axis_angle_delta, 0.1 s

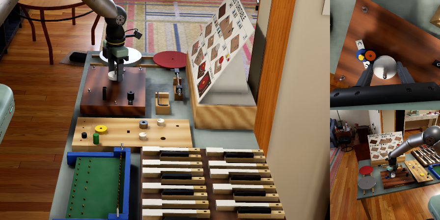R 460 380 831, 0 1 -100, 51 -86 -1, 54. Base. Camera 542 -1275 1673, 5 86 -51, 100 -4 5

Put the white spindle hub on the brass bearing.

position: -0.1 -0.1 -0.1; rotation: -0.64 0.77 0.01 0.5; gripper: 6.8
base: 0.0 0.0 0.0
